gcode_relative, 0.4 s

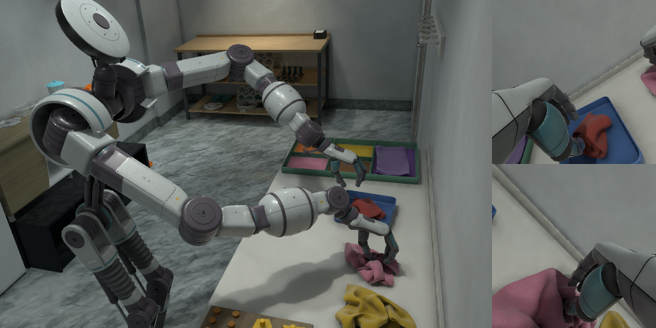R 966 -79 49, 17 -20 -96, 98 1 18, 21, tips 22 36 153, 30 77 155, 6 80 154. L 873 259 139, 24 -3 -97, -97 11 -24, 36, tips 21 -30 153, 30 -86 155, 6 -86 154. Base. Camera 842 -1306 1024, -21 87 -45, 98 20 -7

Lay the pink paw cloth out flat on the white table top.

T1 G91 G1 X-6.0 Y-0.1 Z0.1 A0.0 B0.0 C0.0 S8.0
T1 M100 (thumb) -0.8 5.5 0.1
T1 M100 (index) 0.0 -5.9 0.1
T1 M100 (middle) 0.0 -7.1 0.1
T2 G91 G1 X0.0 Y0.0 Z0.0 A0.0 B0.0 C0.0 S36.1
